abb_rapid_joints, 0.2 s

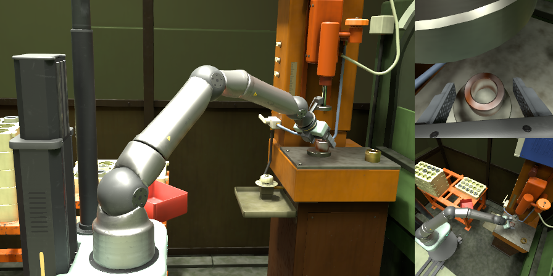R joints -50 48 -24 66 41 21 152, 688 502 275, 61 47 -63, 61 -79 0, 76. Torso joints 280. Camera 154 -938 642, 8 97 -24, 100 -8 2
MoveAbsJ [-50.4,48.0,-23.6,66.2,41.5,20.5,151.6], vmax, fine, tool0;
g_MoveTo 75.6;
Set_torso [280.3];

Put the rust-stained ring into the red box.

g_MoveTo 35.6;
